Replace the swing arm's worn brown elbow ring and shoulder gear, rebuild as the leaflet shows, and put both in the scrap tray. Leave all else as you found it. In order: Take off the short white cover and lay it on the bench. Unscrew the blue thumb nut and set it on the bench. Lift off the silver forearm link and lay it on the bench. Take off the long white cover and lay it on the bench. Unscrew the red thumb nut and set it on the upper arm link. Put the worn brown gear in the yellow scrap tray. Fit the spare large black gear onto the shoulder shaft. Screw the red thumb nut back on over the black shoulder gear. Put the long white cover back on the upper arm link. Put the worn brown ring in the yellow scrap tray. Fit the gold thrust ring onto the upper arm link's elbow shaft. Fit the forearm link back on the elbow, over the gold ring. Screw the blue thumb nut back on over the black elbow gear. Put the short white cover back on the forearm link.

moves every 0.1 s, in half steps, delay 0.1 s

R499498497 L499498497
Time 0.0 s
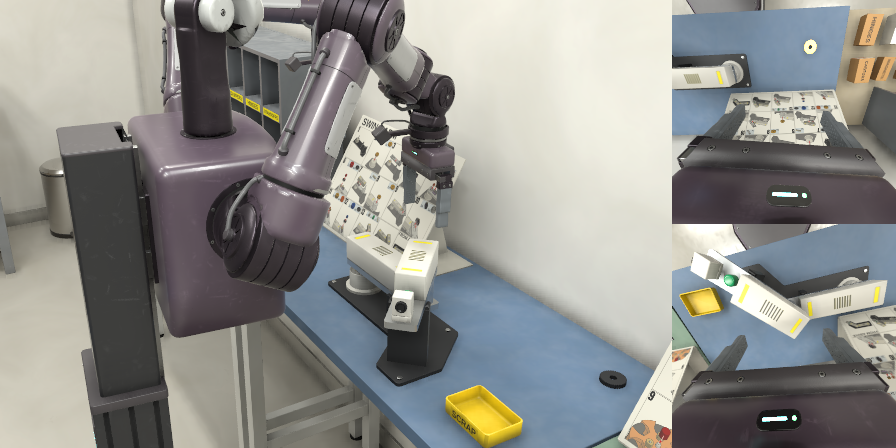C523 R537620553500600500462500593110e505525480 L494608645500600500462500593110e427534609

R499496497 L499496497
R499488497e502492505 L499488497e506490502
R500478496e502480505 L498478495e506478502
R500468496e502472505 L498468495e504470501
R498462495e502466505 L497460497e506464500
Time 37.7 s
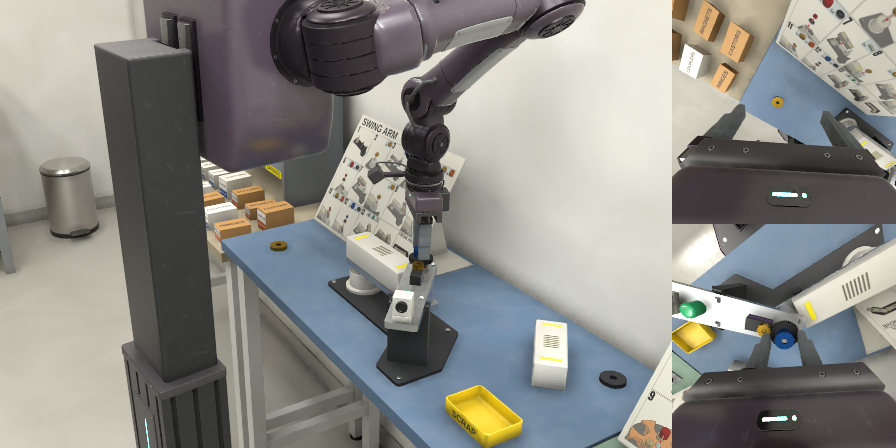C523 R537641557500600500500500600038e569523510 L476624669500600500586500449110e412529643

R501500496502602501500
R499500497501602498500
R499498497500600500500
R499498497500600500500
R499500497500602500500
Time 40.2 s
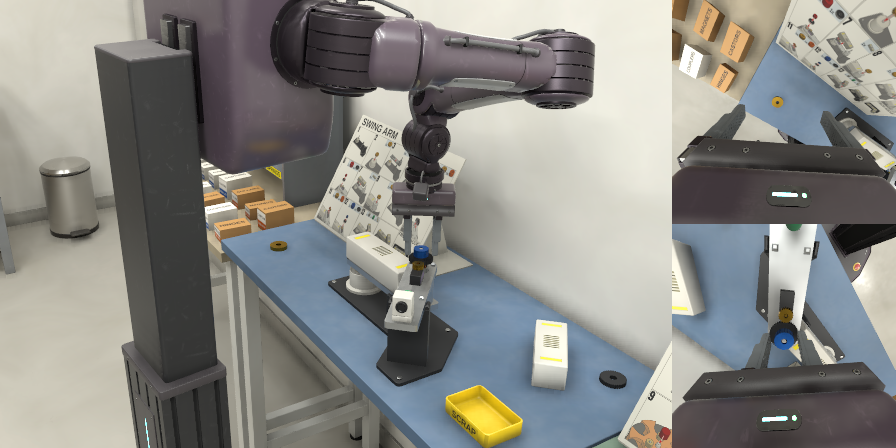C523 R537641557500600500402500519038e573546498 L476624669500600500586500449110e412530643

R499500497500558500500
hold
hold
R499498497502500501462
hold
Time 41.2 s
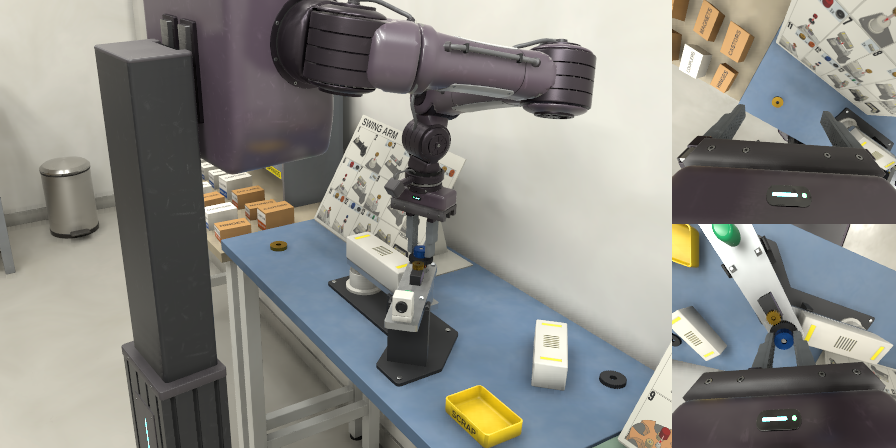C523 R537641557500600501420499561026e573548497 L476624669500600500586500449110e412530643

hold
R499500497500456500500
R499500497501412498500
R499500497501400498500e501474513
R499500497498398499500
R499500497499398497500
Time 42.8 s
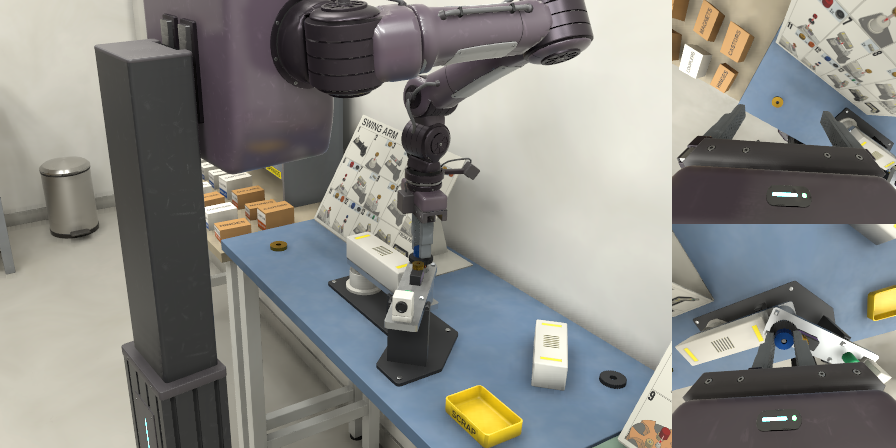C523 R537641557500600500536500407026e572531506 L476624669500600500586500449110e412530643

R500500496500400500500
R500500496500398500500e495490509
R500500496500398500500e499496502
R500500496500398500500e499504502
R500500496500398500500e498498506
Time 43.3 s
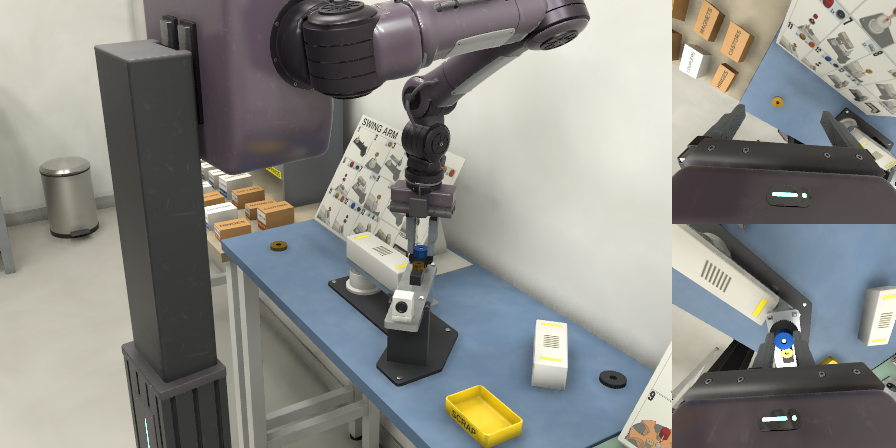C523 R537641557500600500598500478026e570526508 L476624669500600500586500449110e411530643

R500500496500398500500e499502502
R500500496500398500500e499502504
R500500496500400500500e499504502
R500500496500400500500e499500504
R500500496500398500500e499504502
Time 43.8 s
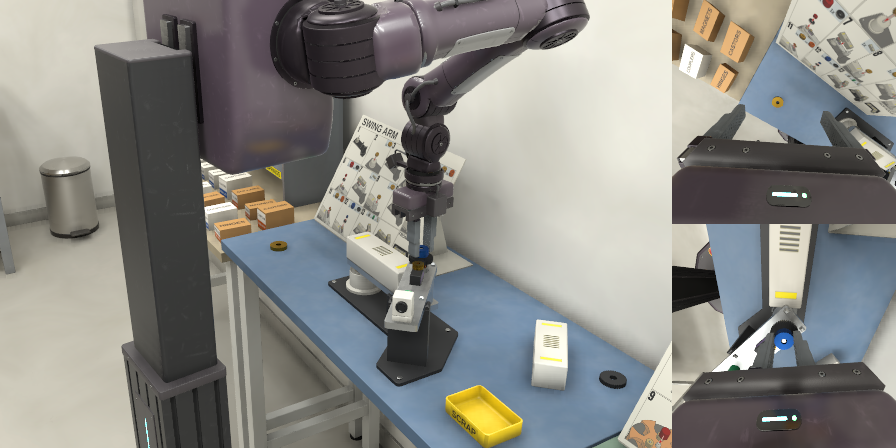C523 R537641557500600500572500569026e570526508 L476624669500600500586500449110e412530643

R500500496500398500500
R500500496500398500500
R500500496501406498512
R500500496501442498500
hold
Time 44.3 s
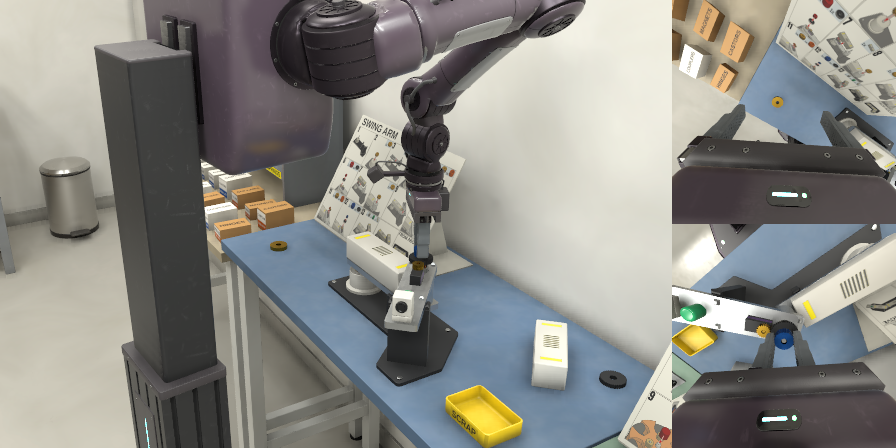C523 R537641557500600501490499599026e569522511 L476624669500600500586500449110e412530643

hold
hold
R501498498
hold
R500498500500500500500
hold
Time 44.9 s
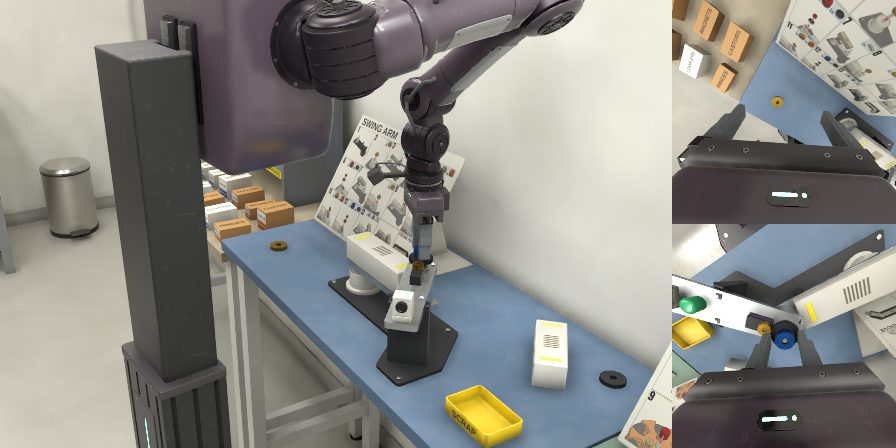C523 R537641556500600500486500599038e568521511 L476624669500600500586500449110e412530643

hold
hold
R500500496500544500500
R500500496500588500500
R499498497502600501500
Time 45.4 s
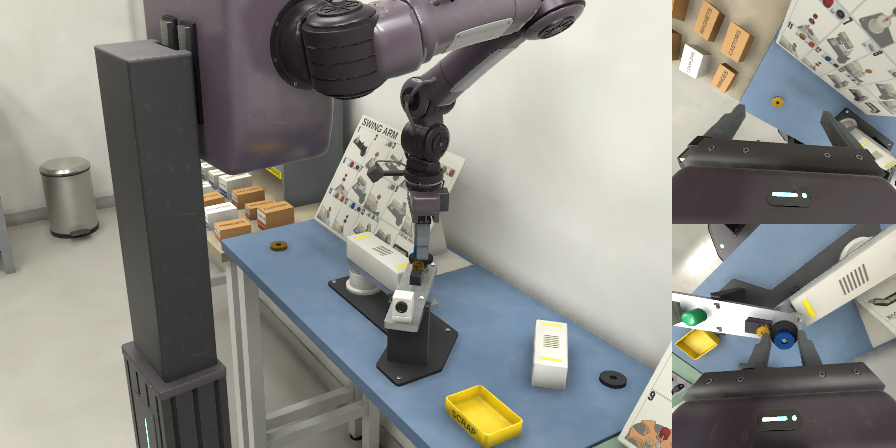C523 R537641556500600500510500600038e569522510 L476624669500600500586500449110e412530643

R499498497502600501500
R499500497500600500500
R499500497500602500500
R499498497500602500500
R501498498500602500500e506524489
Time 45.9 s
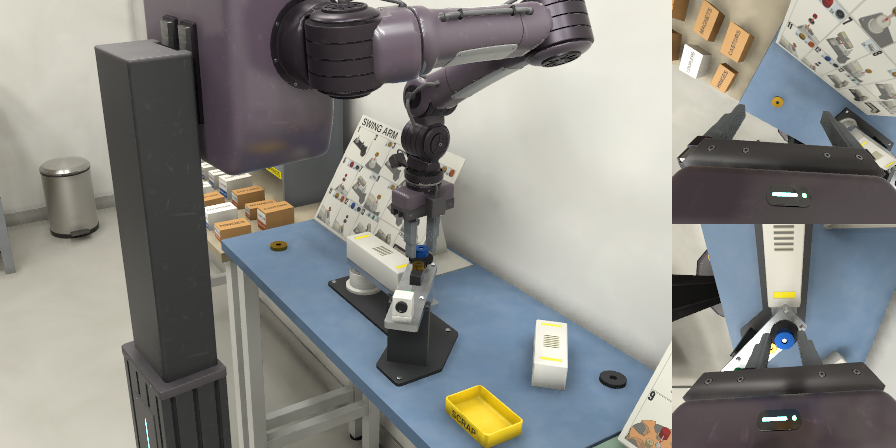C523 R537641556500600500588500547038e572531505 L476624669500600500586500449110e412530643

R499500497502600501500
R500500496500600500500
R500500496500602500500
R499500497500602500500e501524492
R499500497500600500500
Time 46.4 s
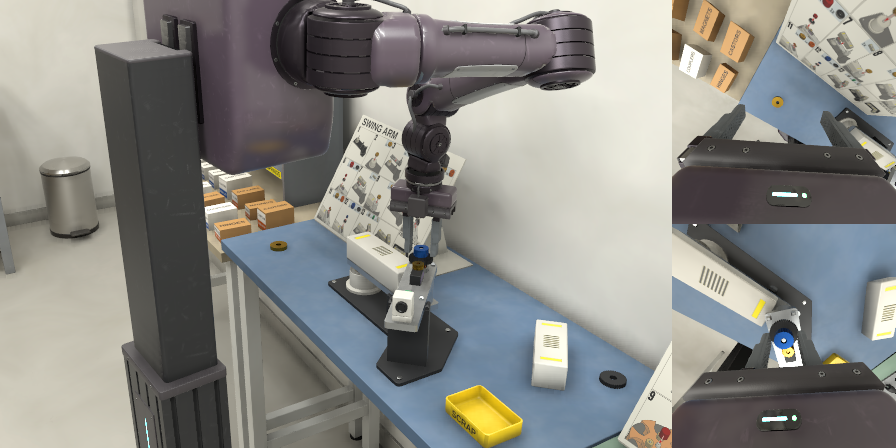C523 R537641556500600500583500445038e573540501 L476624669500600500586500449110e412530643

R499498497500600500500
R499498497501602498500
R500500496501602498500e500518494
R501500498500602500500e500496504
R501498498500602500500
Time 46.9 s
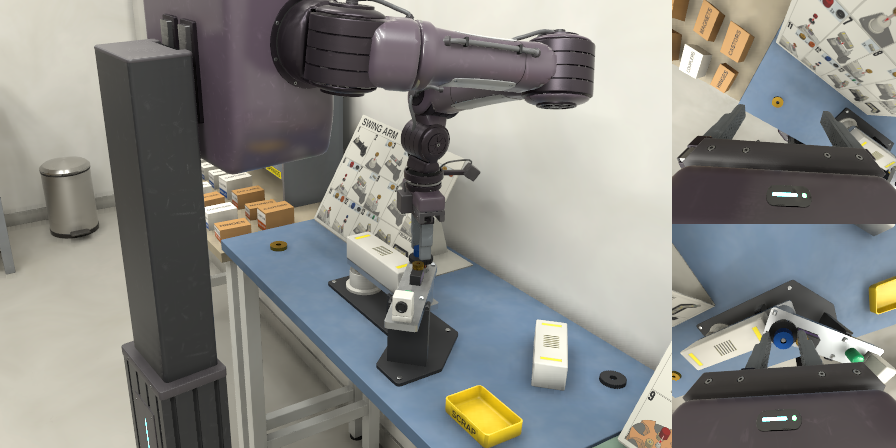C523 R537641556500600500510500401038e573545498 L476624669500600500586500449110e412530643

R499498497500600500500e501504498
R500500496502600501500e499494504
R499498497500602500500
R499498497500602500500e499504504
R500500496500602500500e501494503
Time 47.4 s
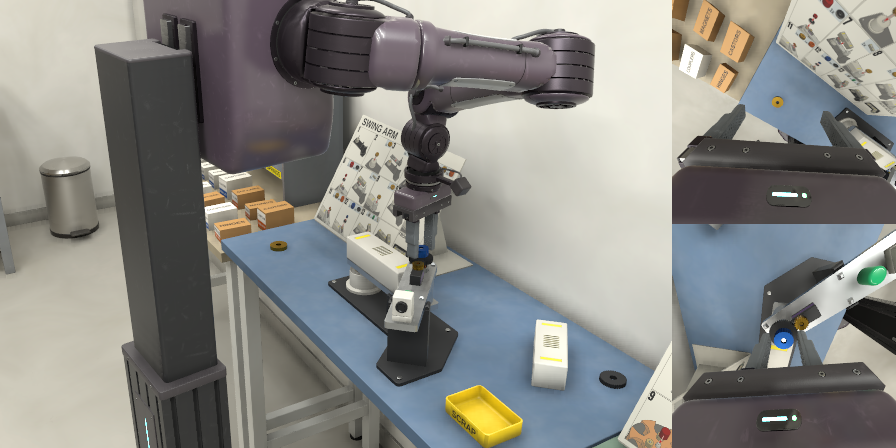C523 R537641556500600500417500444038e573545499 L476624669500600500586500449110e412530643

R499500497502594501500
R499500497500558500500
hold
hold
R499498497502500501462
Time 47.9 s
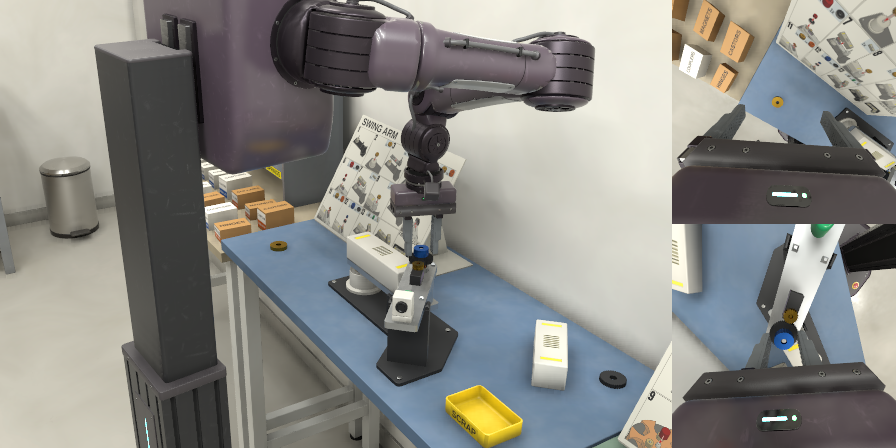C523 R537641556500600500401500486038e573546498 L476624669500600500586500449110e412530643

hold
hold
hold
hold
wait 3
R499500497500456500500
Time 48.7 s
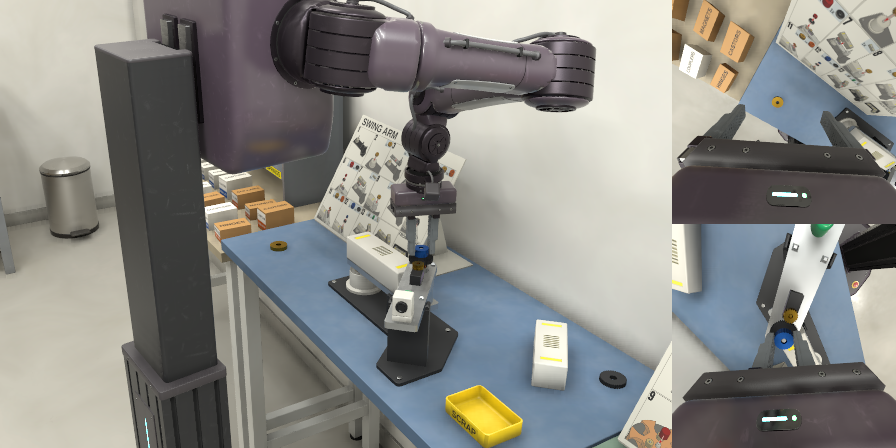C523 R537641557500600501401500487026e573546498 L476624669500600500586500449110e412530643

R499500497500412500500e499478515
R499500497500400500500
R499500497498398499500
R499500497501398498500
R499500497500398500500e499470515
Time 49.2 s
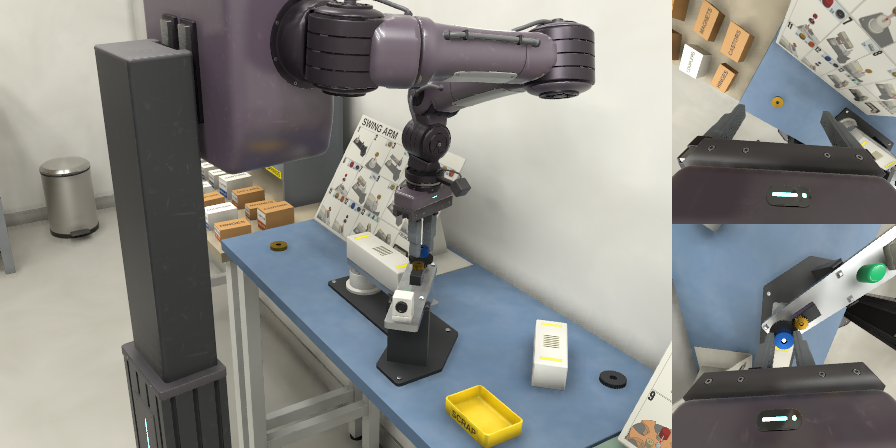C523 R537641557500600500435500424026e573541500 L476624669500600500586500449110e412530643

R499500497500398500500
R499500497500400500500
R499500497500400500500
R499500497501398498500e493472519
R499500497501398498500
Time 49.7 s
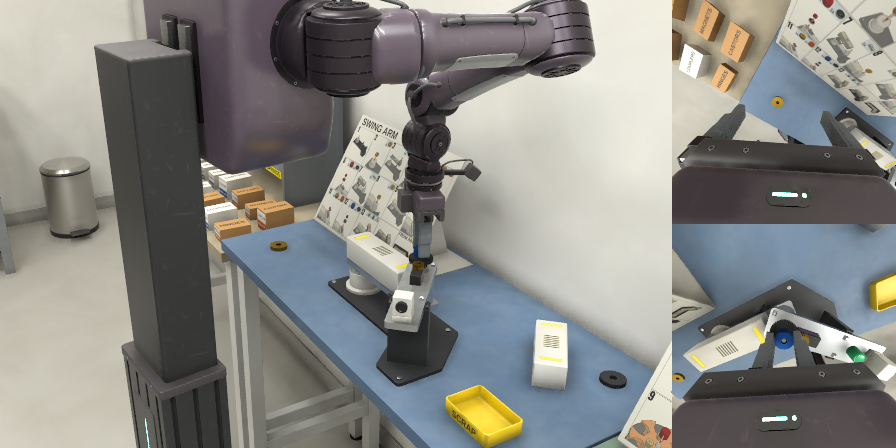C523 R537641557500600500536500407026e572532505 L476624669500600500586500449110e412530643

R500500496500398500500
R500500496500398500500
R500500496500400500500e490470520
R500500496500400500500e493486514
R500500496501398498500e498496506
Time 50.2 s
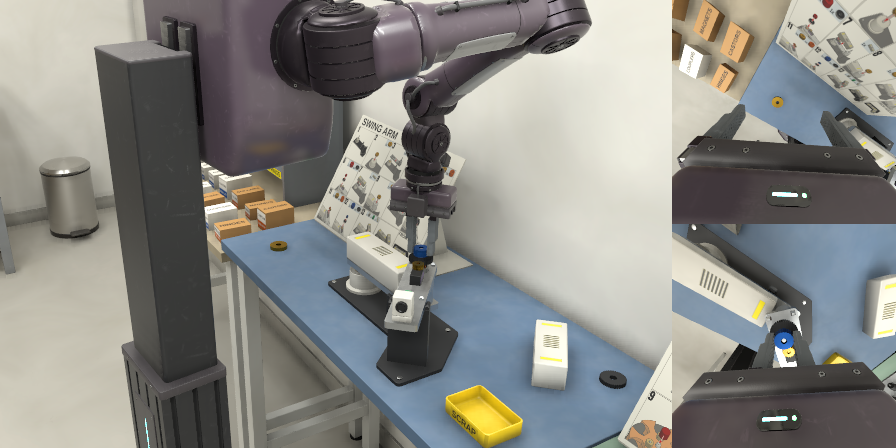C523 R537641557500600501595500469026e570526508 L476624669500600500586500449110e412530643

R500500496500398500500e499506502
R500500496500398500500
R499498497501398498500e499502504
R499498497501400498500e499504504
R500500496500400500500e499506502
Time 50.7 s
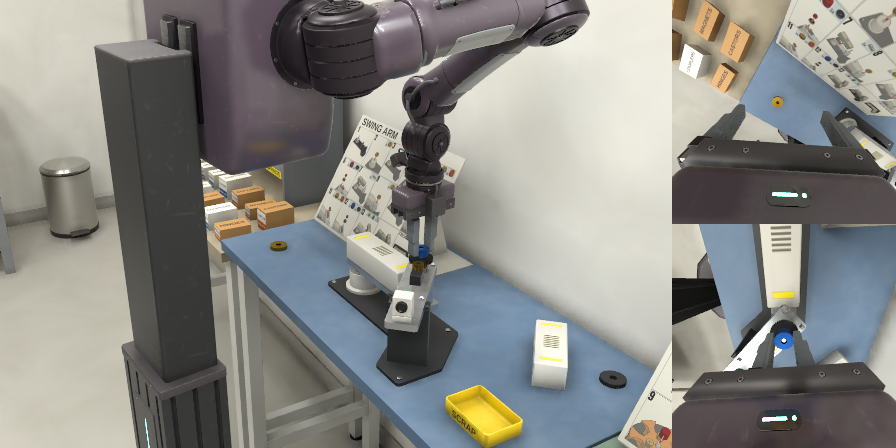C523 R537641557500600500572500569026e570525508 L476624669500600500586500449110e412530643

R499500497500398500500e499500504
R499500497500398500500
R499500497500406500512
R499500497500442500500
hold
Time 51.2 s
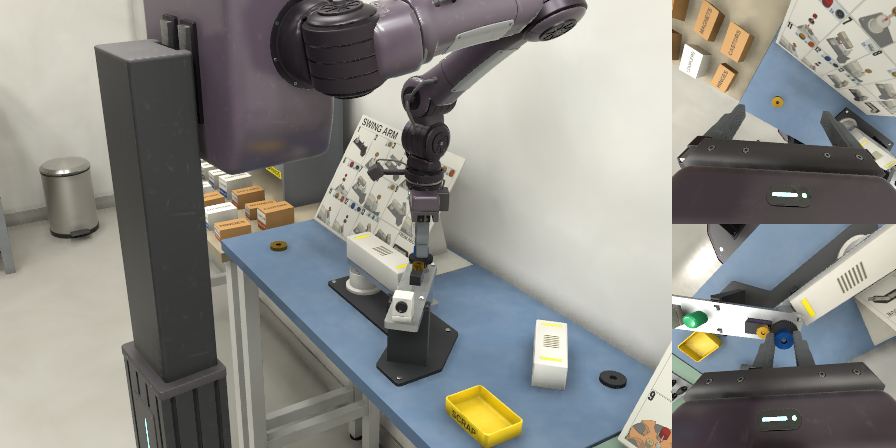C523 R537641557500600500490500599026e569522511 L476624669500600500586500449110e412530643

hold
R501498496
hold
hold
hold
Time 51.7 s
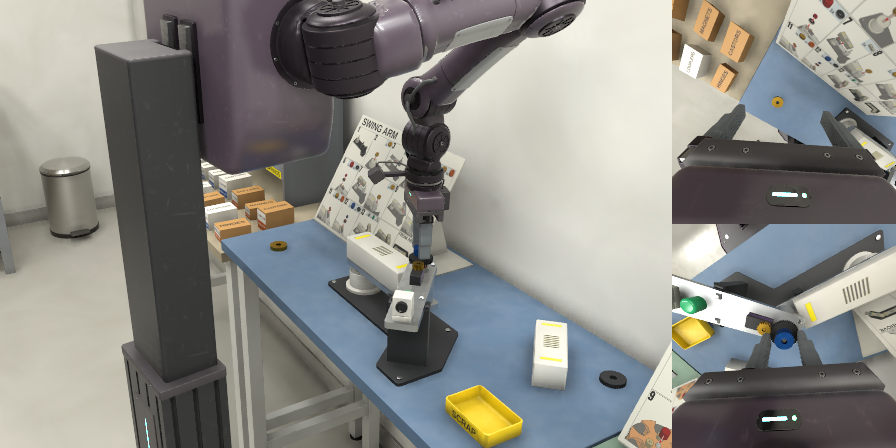C523 R537641556500600500487500599038e569522511 L476624669500600500586500449110e412530643

R499498497500542500500
R499498497500586500500
R501500496500600500500
R501500496501602498500
R499500497501602498500
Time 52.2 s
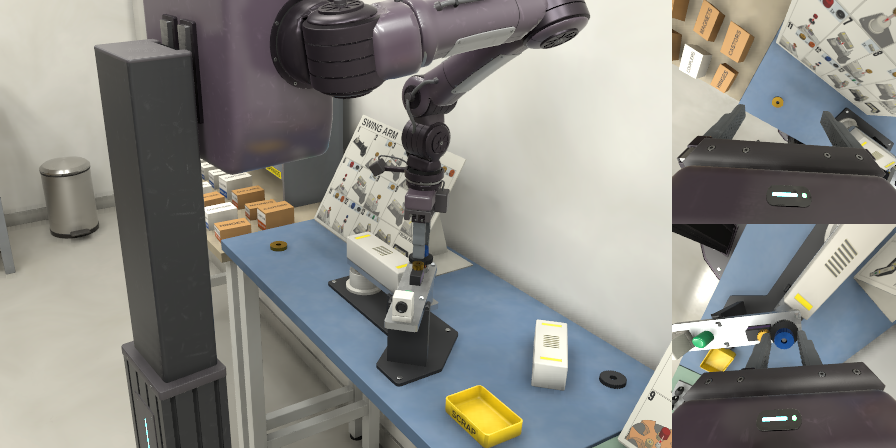C523 R537641557500600500538500593038e571526508 L476624669500600500586500449110e412530643

R499500497502600501500
R499500497502600501500e504524489
R499498497500602500500
R499498497500602500500
R501500496500602500500
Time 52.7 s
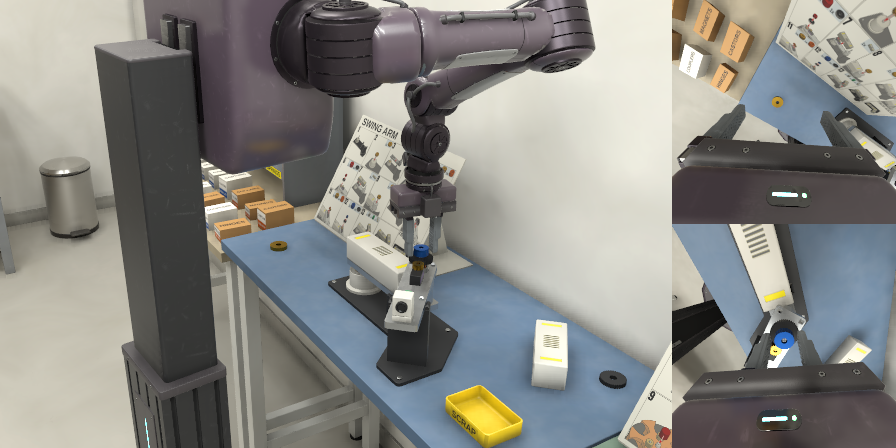C523 R537641557500600500598500520038e573534504 L476624669500600500586500449110e412530643

R501500496500600500500
R499500497500600500500
R499500497500602500500e500522494
R499498497500602500500
R499498497500600500500
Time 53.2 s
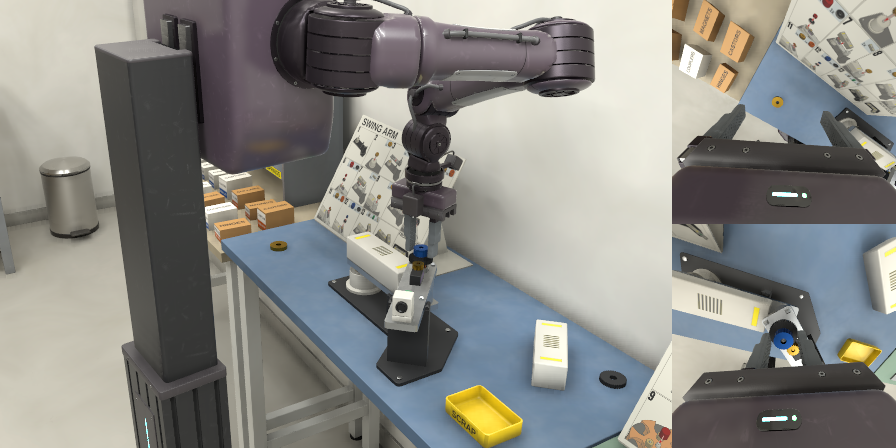C523 R537641556500600500571500429038e573541500 L476624669500600500586500449110e412530643

R499500497500600500500
R499500497501602498500e502498501
R499498497501602498500e500494506
R499498497500602500500e499502502
R500500496502602501500e499496502
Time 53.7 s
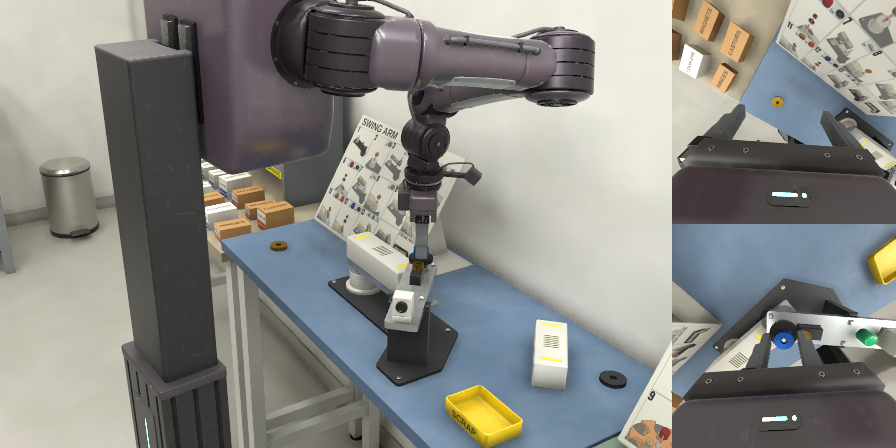C523 R537641557500600500471500404038e573545499 L476624669500600500586500449110e412530643

R501500498502600501500
R499498497500600500500e500496504
R500498496499602502500e500492506
R501498498500594500500
R499500497500558500500
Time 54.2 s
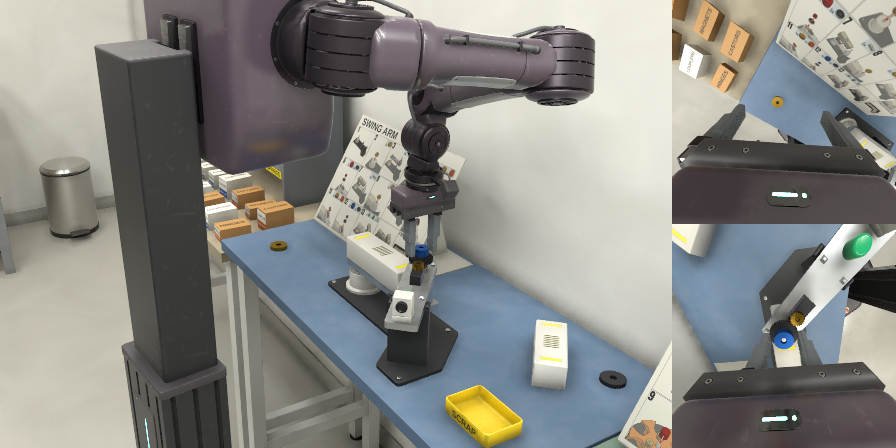C523 R537641557500600500408500461038e573544499 L476624669500600500586500449110e412530643

hold
hold
R500498496500500500462
hold
hold
hold
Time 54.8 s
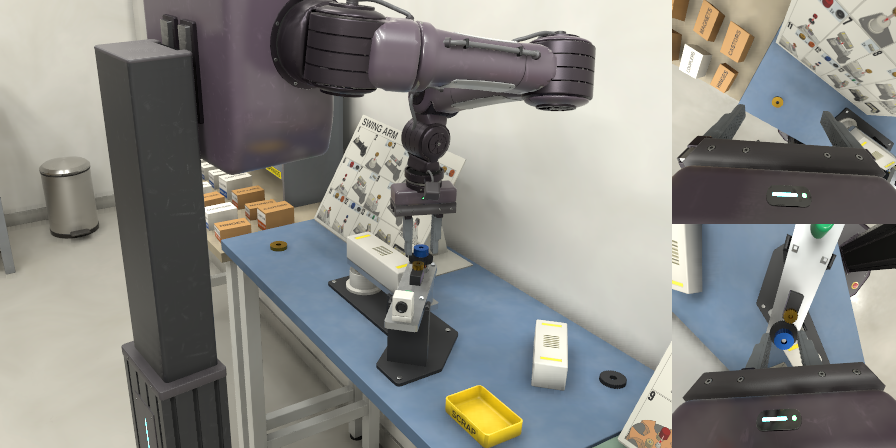C523 R537641556500600500401500486038e573545498 L476624669500600500586500449110e412530643

hold
hold
hold
hold
R499500497500456500500
R499500497500412500500
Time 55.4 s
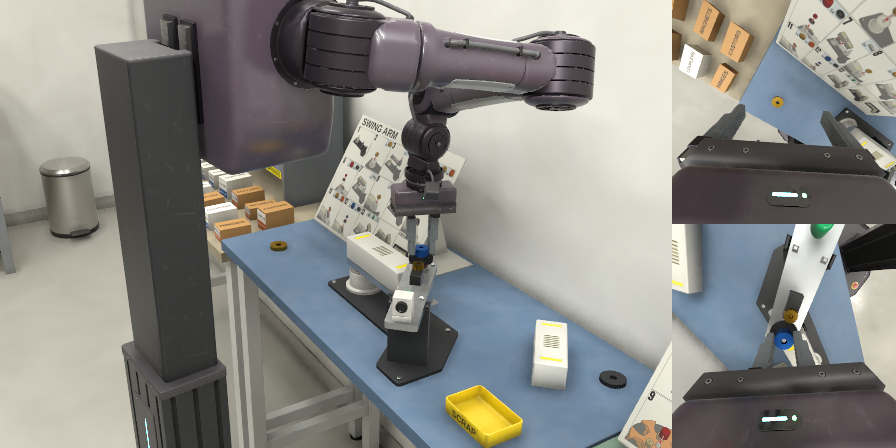C523 R537641556500600500404500473026e573545498 L476624669500600500586500449110e412530643

R499498497500400500500e499476515
R499498497500400500500
R499498497500398500500
R499498497500398500500e500472513
R499498497500398500500
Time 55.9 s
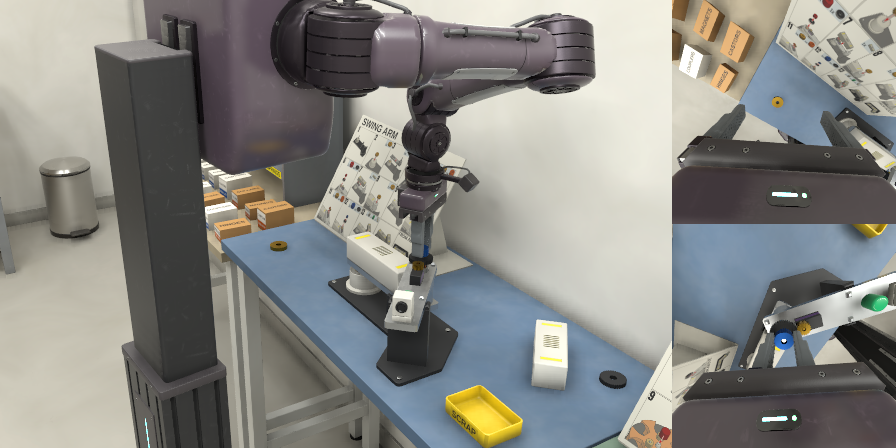C523 R537641556500600500460500408026e573540500 L476624669500600500586500449110e412530643

R499498497500398500500
R499498497500400500500e496474518
R499498497501400498500
R499498497500398500500
R500498496500398500500e491472518
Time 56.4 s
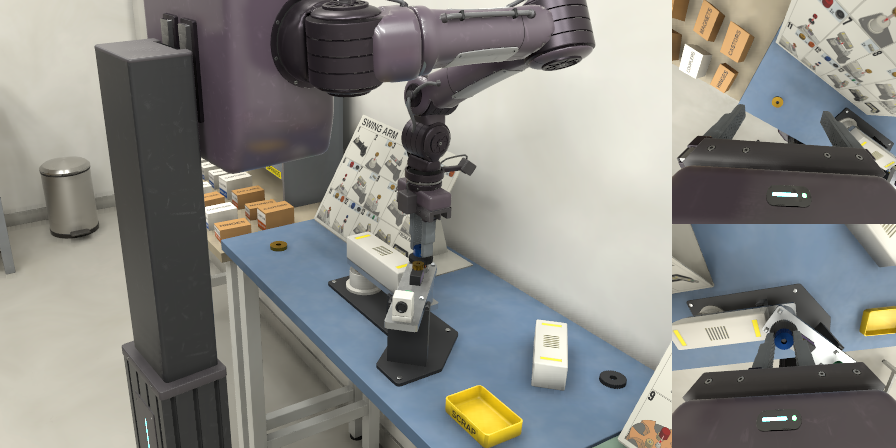C523 R537641557500600500554500416026e572532504 L476624669500600500586500449110e412530643

R500498496500398500500
R500496496500398500500
R500496496501400498500e493484514
R500496496501400498500e498492506
R500496496500398500500e499498502
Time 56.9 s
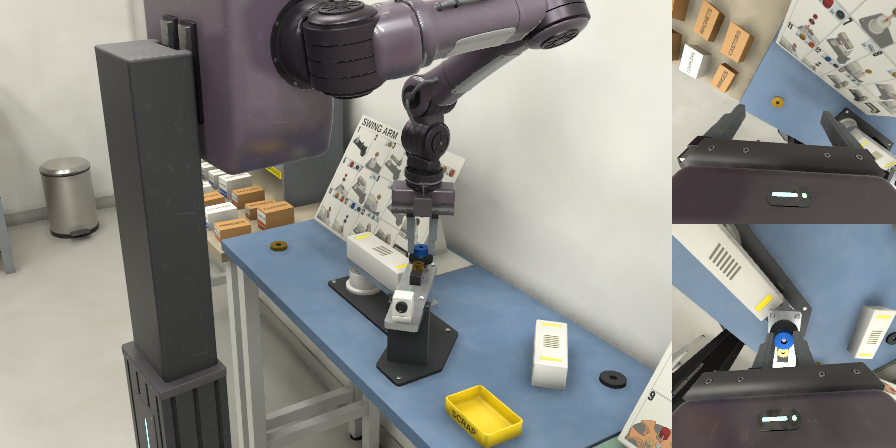C523 R537641557500600500600500497026e570525508 L476624669500600500586500449110e411530643

R500496496500398500500e499498502
R500496496500398500500e499500502
R500496496500398500500e499498502
R500496496501400498500e500500500
R499496497501398498500e499498502
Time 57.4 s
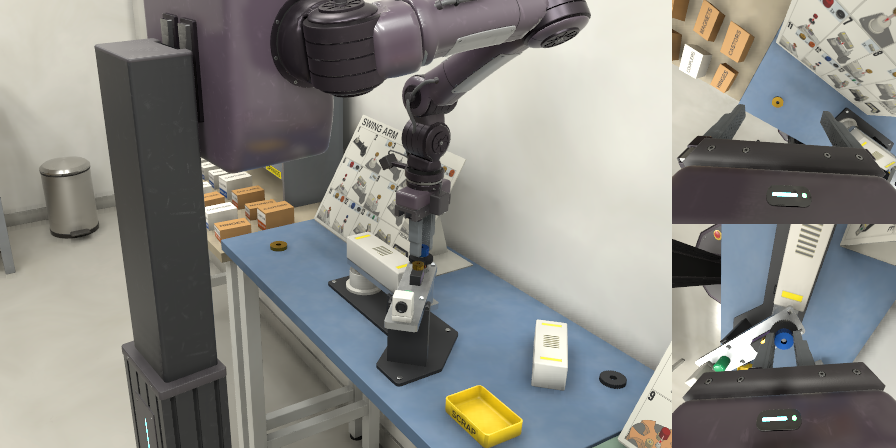C523 R537641557500600500549500587026e570525508 L476624669500600500586500449110e412530643

R499496497500398500500
R499498497500406500500
R501498498500442500500
hold
hold
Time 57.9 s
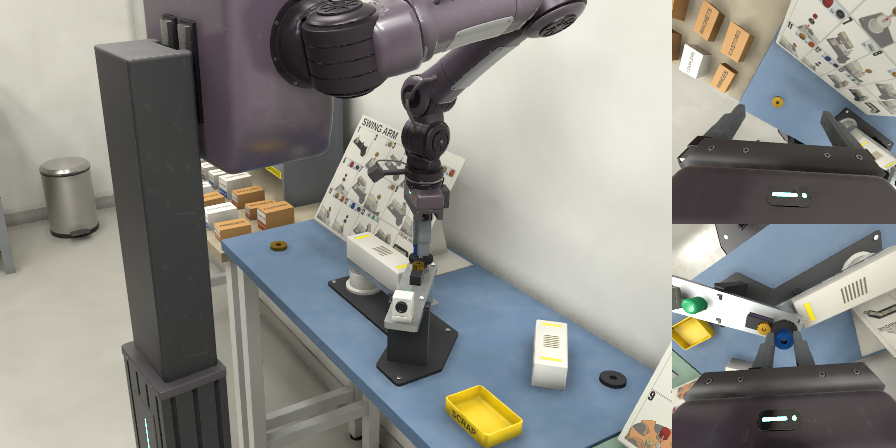C523 R537640557500600500486500599026e569522510 L476624669500600500586500449110e412530643

hold
R500484496
R501466496
R506458502500508500500
R512462507500516500500
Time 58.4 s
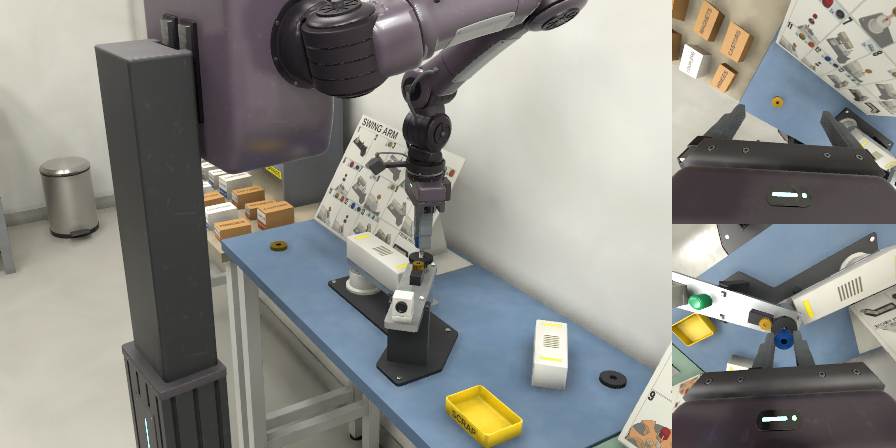C523 R537636557500600500487500599026e569519509 L476624669500600500586500449110e412530643

R521476512500526500500
R528490517500534500500
R530498517500536500500
R530500517500536500500
R528500517500536500500
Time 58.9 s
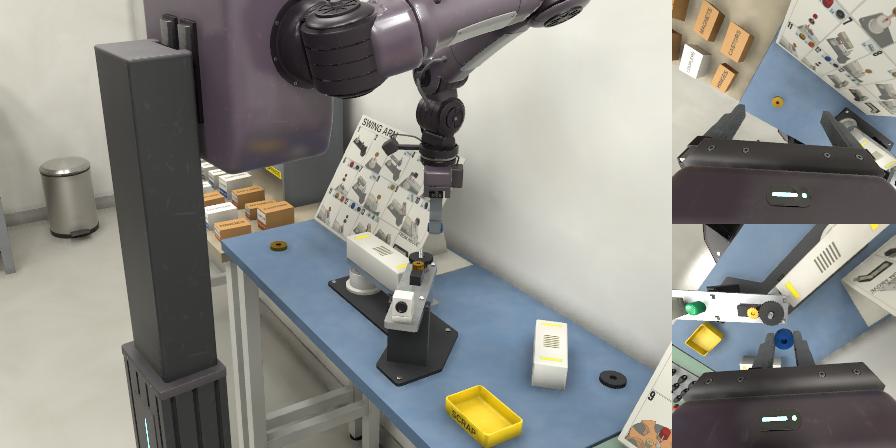C523 R545631562500600500519500598026e570518506 L476624669500600500586500449110e412530643

R528502517501536498500
R530504517501534498500
R530506517502534501500
R530508517502536501500
R530510517500536500500
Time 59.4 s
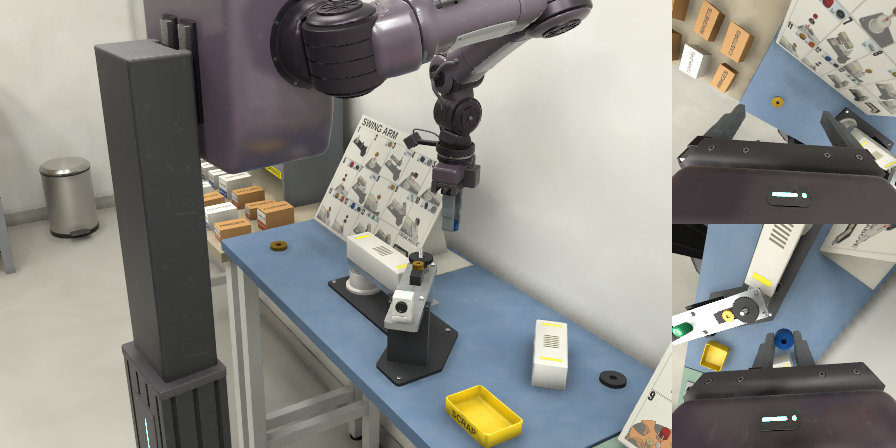C523 R552633567500600500549500587026e570521507 L476624669500600500586500449110e412530643

R528516517500536500500
R529524519501536498500
R529538519501534498500
R528552517502532501500
R522574510502526501500
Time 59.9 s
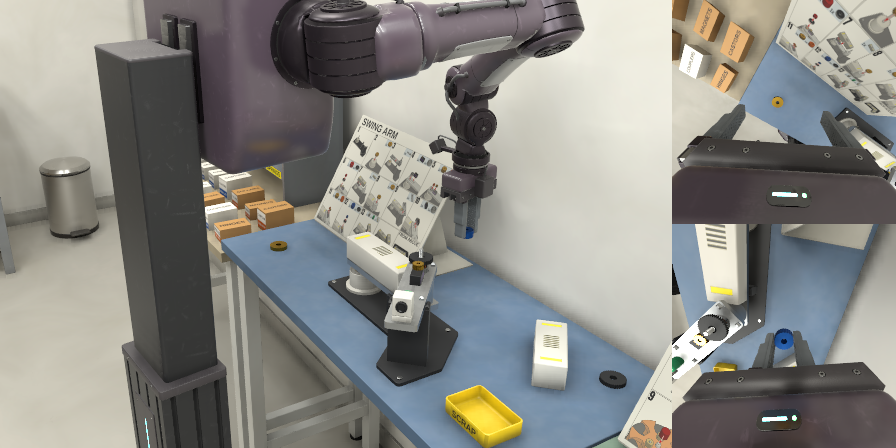C523 R561642574500600500577500563026e569532511 L476624669500600500586500449110e411530643

R513592505501516498500
R506600502501508498500
R500600500
R499594497
R499582497
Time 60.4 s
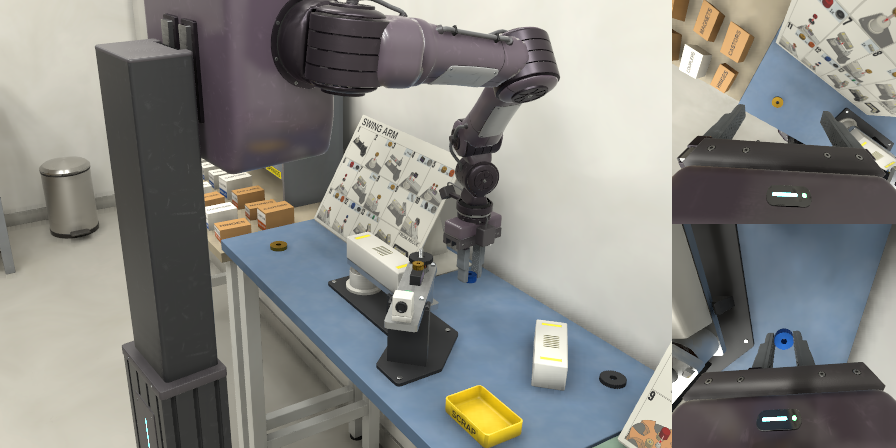C523 R563667575500600500583500556026e565547517 L476624669500600500586500449110e411530643

R498558499
R499534497e483536505
R500514496
hold
hold
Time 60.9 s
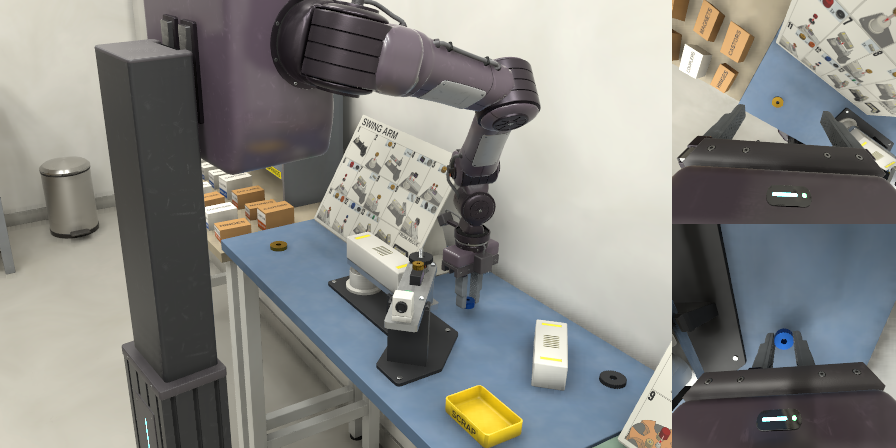C523 R564679575500600500582500557026e560558520 L476624669500600500586500449110e411530643

hold
R499508497
R499516497
R499516497
R499512497500500500516
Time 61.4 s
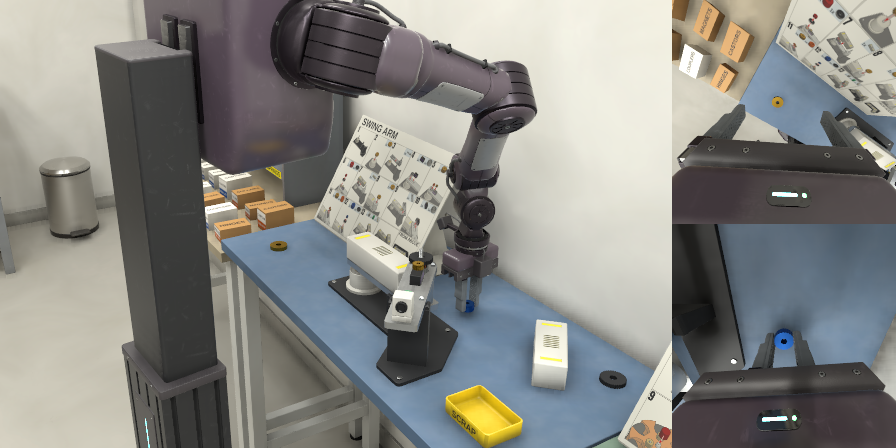C523 R563682575500600500582500557026e559560520 L476624669500600500586500449110e411530643

R499508497
hold
hold
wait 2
R500498496
hold
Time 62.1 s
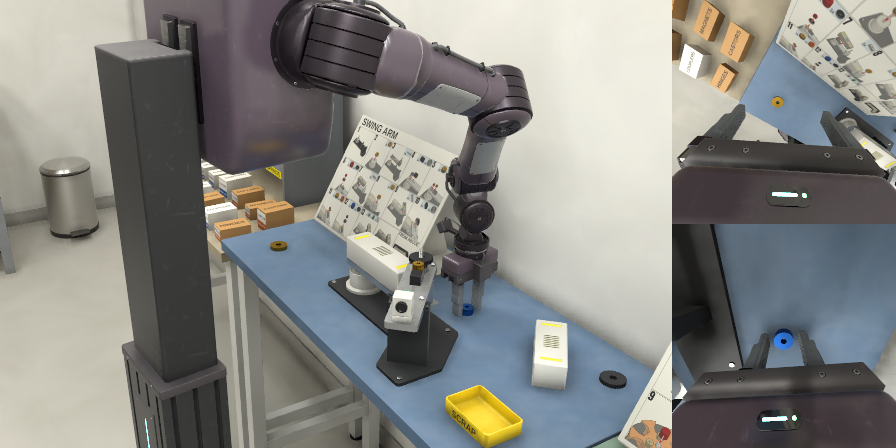C523 R563683575500600500582500557042e558561521 L476624669500600500586500449110e411530643

hold
hold
R499470497
R499440497500500500536
R500416496
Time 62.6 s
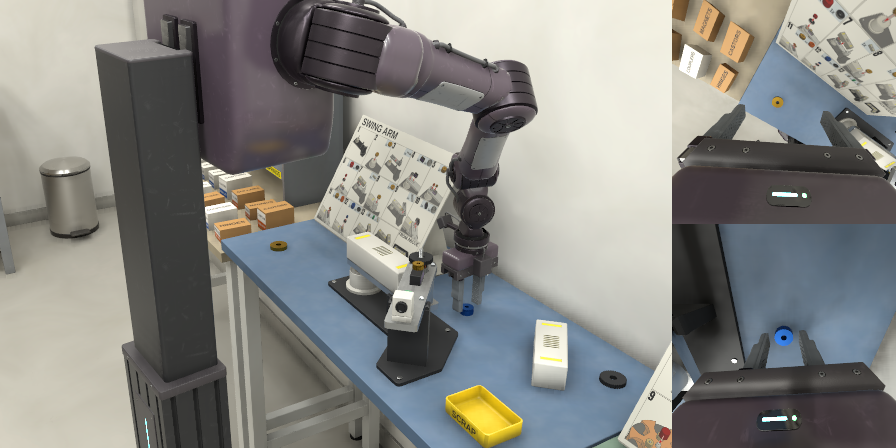C523 R563679575500600500582500557042e560559520 L476624669500600500586500449110e411530643

R498402495
R500394496
R498394495
R493396491499504502500
R485400482499512502500
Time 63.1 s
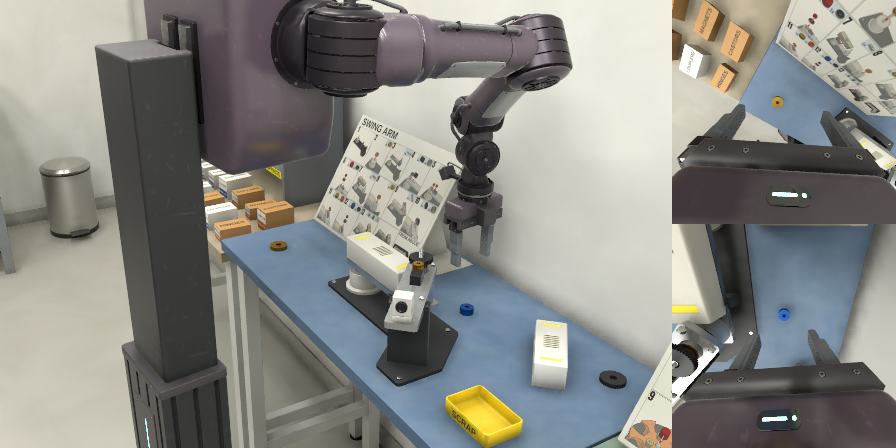C523 R563648574500600500583500556078e569538511 L476624669500600500586500449110e411530643

R473416464500522500500
R459434449500530500500
R454458440499536502500
R454478440499538502500
R451494441500536500500
